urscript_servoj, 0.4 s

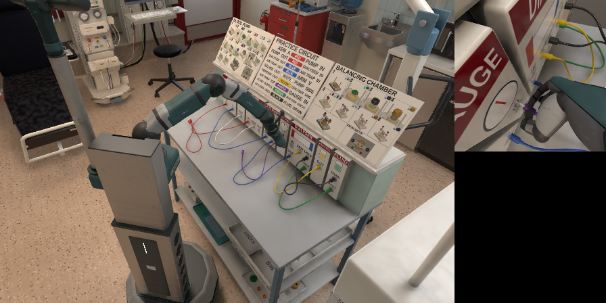R joints 53 56 80 19 98, 497 -534 978, 72 3 -69, -55 -59 -59, 1, tips 17 35 106, 20 57 108, 6 45 62. Torso joints 772. Base. Camera -825 -526 1978, 75 16 -64, 21 -98 0
servoj([0.9294, 0.9760, 1.4008, 0.3376, 1.7128])
rq_move(252)
set_thumb([0.017, 0.035, 0.106])
set_index([0.020, 0.057, 0.108])
set_middle([0.006, 0.045, 0.062])
set_torso([0.772])
set_base([0.000, 0.000, 0.0000])

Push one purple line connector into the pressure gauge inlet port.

servoj([0.9273, 0.9766, 1.3959, 0.3419, 1.7149])
rq_move(254)
set_thumb([0.019, 0.043, 0.101])
set_index([0.021, 0.048, 0.103])
set_middle([0.006, 0.045, 0.063])
set_base([0.000, 0.000, -0.0001])
